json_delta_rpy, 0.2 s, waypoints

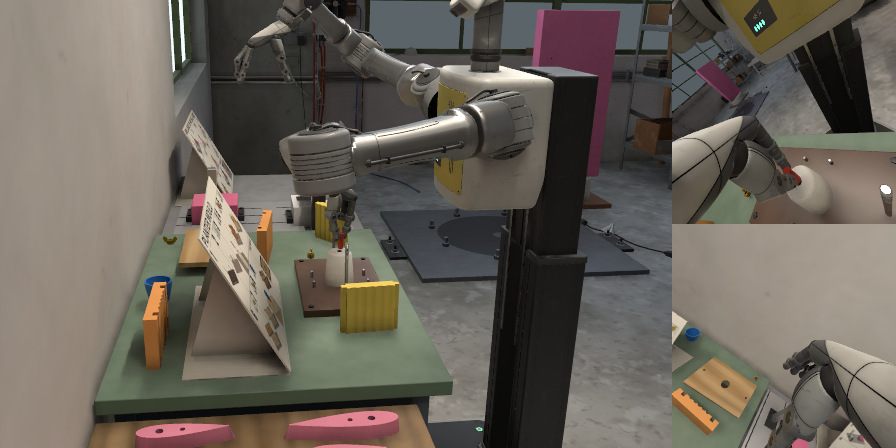R 518 -360 1245, 0 0 -100, 100 0 0, 104, tips 9 -10 133, 25 112 135, 7 113 135, -11 113 131. L 362 -12 935, 0 0 -100, 77 64 0, 0, tips 17 -39 134, 17 -62 136, 7 -49 68, -11 -46 60. Base. Camera 564 1466 1448, -12 -94 -31, -99 12 1

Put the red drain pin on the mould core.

{"right": {"position": {"x": -0.1, "y": 0.5, "z": 0.2}, "rotation": {"roll": -0.1, "pitch": -0.1, "yaw": 0.0}}, "left": {"position": {"x": -0.5, "y": 0.5, "z": -1.7}, "rotation": {"roll": 0.0, "pitch": -0.2, "yaw": -0.1}, "thumb": {"thumb_x": 0.9, "thumb_y": -11.6, "thumb_z": -4.1}, "index": {"index_x": 1.9, "index_y": 12.4, "index_z": -4.2}, "middle": {"middle_x": 0.0, "middle_y": 0.0, "middle_z": -0.2}, "ring": {"ring_x": 0.0, "ring_y": 0.0, "ring_z": -0.1}}, "base": {"forward": 0.1, "left": 0.1, "turn_left": 0.0}}
